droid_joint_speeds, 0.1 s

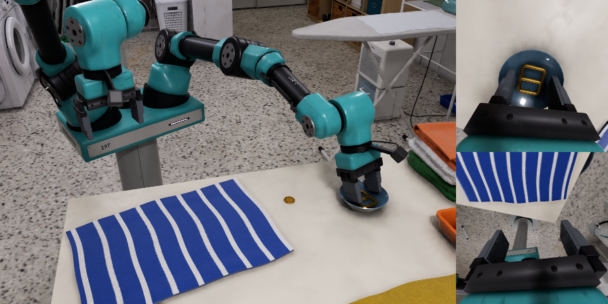R joints -9 28 84 -21 72 17, 649 -280 1126, 0 0 -100, 0 -100 0, 94. L joints -8 75 28 -25 59 12, 930 179 912, 37 -1 -93, -3 -100 -1, 57. Camera 1377 -511 1513, -69 48 -54, 58 81 -2

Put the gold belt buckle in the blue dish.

[0.00, 0.00, 0.00, 0.00, 0.00, 0.00, 0.00, 0.00, 0.00, -0.01, 0.00, 0.00, 0.00, 0.34]
